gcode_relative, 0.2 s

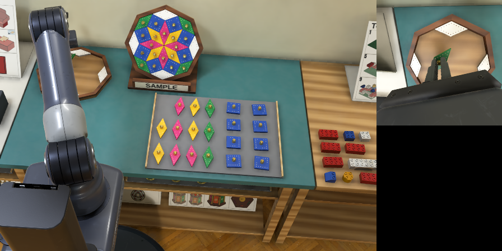R 689 194 74, 19 6 -98, 28 -96 0, 10. Base. Camera -560 -291 1296, 61 0 -79, 5 -100 4

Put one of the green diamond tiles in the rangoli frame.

G91 G1 X24.3 Y28.1 Z-3.5 A0.1 B0.1 C-3.6 S0.2
